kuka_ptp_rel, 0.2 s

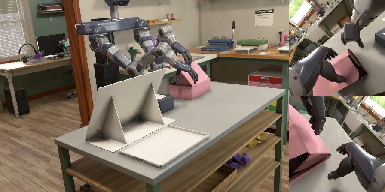R joints -16 59 25 59 7 -87 -34, 659 -77 974, -5 13 -99, 82 56 4, 88, tips 15 -5 125, 21 98 126, 4 98 125, -13 98 122, -28 98 105. L joints -24 53 -3 87 -14 -105 19, 563 14 1050, 1 0 -100, -100 0 -1, 81, tips 15 1 125, 21 -95 126, 4 -95 125, -13 -95 121, -28 -96 107. Torso joints 590. Base. Camera 1645 -1496 1385, -66 70 -27, 74 66 -9

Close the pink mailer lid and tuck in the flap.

R: PTP_REL {A1 -0.99, A2 0.30, A3 -1.73, A4 -6.74, A5 -0.58, A6 4.95, A7 -1.63}
R: GRIP(89.7)
L: GRIP(80.4)
